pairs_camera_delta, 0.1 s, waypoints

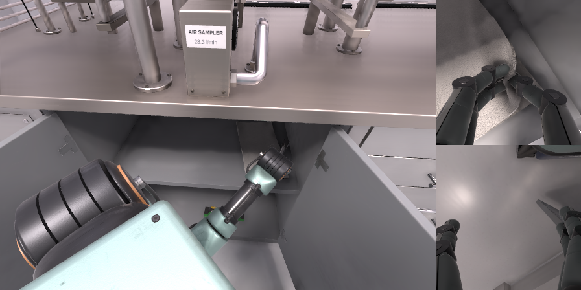R 365 542 407, 0 72 70, -64 -53 55, 126, tips 0 -75 146, 12 74 147, -12 74 147. L 216 73 765, 30 9 95, 85 43 -31, 0, tips 0 8 146, 12 -6 147, -12 -7 147. Head 50 44. Camera 1021, 0 -72 -70

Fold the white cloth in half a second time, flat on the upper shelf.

R: position x=+0 y=+0 z=+1 rotation rx=+0.0 ry=+0.1 rz=+0.0 | L: position x=-3 y=-11 z=-5 rotation rx=-3.6 ry=+4.4 rz=-4.6 thumb thumb_x=+0 thumb_y=-25 thumb_z=-15 index index_x=+0 index_y=+20 index_z=-11 middle middle_x=+0 middle_y=+20 middle_z=-10 | head pan=-0.1 tilt=+0.3
